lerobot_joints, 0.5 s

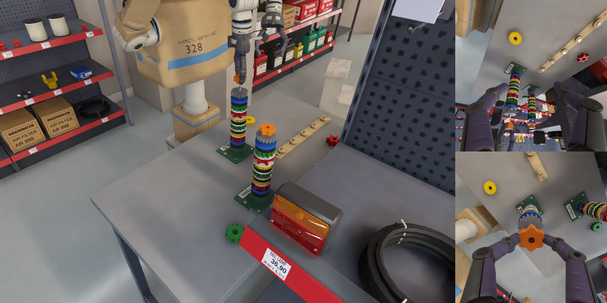R joints 140 2 -122 83 -69 52 -158, 396 -118 324, 0 0 -100, 81 -58 0, 31, tips 0 -24 146, 0 24 146. L joints 133 46 -92 141 -64 19 55, 310 158 306, 29 -37 -88, 78 62 0, 74, tips 0 46 146, 0 -45 147. Torso joints 578. Base. Camera 987 -783 754, -53 55 -65, 71 70 1
{"right_j1.pos": 140.2, "right_j2.pos": 2.4, "right_j3.pos": -121.7, "right_j4.pos": 83.3, "right_j5.pos": -68.5, "right_j6.pos": 52.4, "right_j7.pos": -157.6, "right_grip.pos": 25, "right_thumb_x.pos": 0.0, "right_thumb_y.pos": -23.8, "right_thumb_z.pos": 145.8, "right_index_x.pos": 0.0, "right_index_y.pos": 24.2, "right_index_z.pos": 146.4, "left_j1.pos": 133.5, "left_j2.pos": 46.5, "left_j3.pos": -92.5, "left_j4.pos": 141.1, "left_j5.pos": -63.6, "left_j6.pos": 19.2, "left_j7.pos": 55.4, "left_grip.pos": 59, "left_thumb_x.pos": 0.0, "left_thumb_y.pos": 45.6, "left_thumb_z.pos": 146.1, "left_index_x.pos": 0.0, "left_index_y.pos": -44.9, "left_index_z.pos": 147.0, "t1.pos": 578.4, "forward.pos": 0.0, "left.pos": 0.0, "turn_left.pos": 0.0}

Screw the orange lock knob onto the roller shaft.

{"right_j1.pos": 139.3, "right_j2.pos": 2.9, "right_j3.pos": -121.1, "right_j4.pos": 84.5, "right_j5.pos": -68.1, "right_j6.pos": 50.9, "right_j7.pos": -156.4, "right_grip.pos": 13, "right_thumb_x.pos": 0.0, "right_thumb_y.pos": -10.2, "right_thumb_z.pos": 141.1, "right_index_x.pos": 0.0, "right_index_y.pos": 3.4, "right_index_z.pos": 139.5, "left_j1.pos": 133.5, "left_j2.pos": 46.7, "left_j3.pos": -92.5, "left_j4.pos": 141.2, "left_j5.pos": -63.6, "left_j6.pos": 19.2, "left_j7.pos": 55.2, "left_grip.pos": 59, "left_thumb_x.pos": 0.0, "left_thumb_y.pos": 45.7, "left_thumb_z.pos": 146.1, "left_index_x.pos": 0.0, "left_index_y.pos": -45.4, "left_index_z.pos": 146.8, "t1.pos": 578.4, "forward.pos": 0.0, "left.pos": -0.2, "turn_left.pos": 0.0}
